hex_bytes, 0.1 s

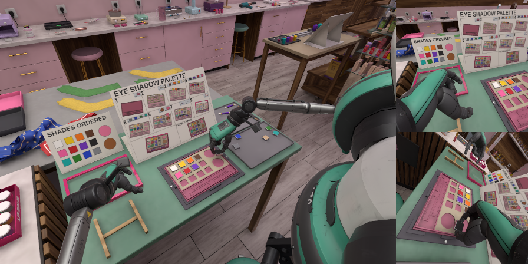R 100 607 584, 0 100 0, -95 0 -31, 11, tips 15 28 124, 15 65 125, 6 44 66, -10 41 59, -22 40 53. L -189 551 392, 46 82 34, 60 0 -80, 45, tips 15 -6 124, 15 -87 126, 6 -44 74, -10 -40 66, -22 -39 59. Base. Camera 658, 2 66 75, 100 -3 0

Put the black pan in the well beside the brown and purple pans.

80B8987FD81A80276EFFF800800800800800800800800800800800800800800800800800800800800800894800800800800800800800800800800800800800800800800800800
